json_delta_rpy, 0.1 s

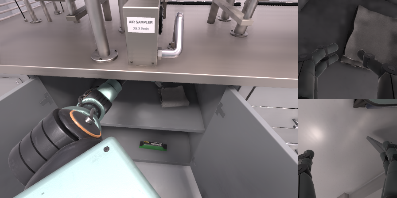R 328 -237 349, 0 0 -100, 0 100 0, 126, tips 0 -75 146, 12 74 147, -12 74 147. L 614 550 460, 56 -21 -80, -34 -94 1, 36, tips 0 27 145, 12 -26 147, -12 -26 147. Head 50 44. Camera 105 64 1021, 46 55 -70, 76 -64 0

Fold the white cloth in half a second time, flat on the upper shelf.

{"left": {"position": {"x": 2.3, "y": -2.0, "z": -3.0}, "rotation": {"roll": 0.2, "pitch": 0.2, "yaw": 0.3}, "grip": 0.29}}
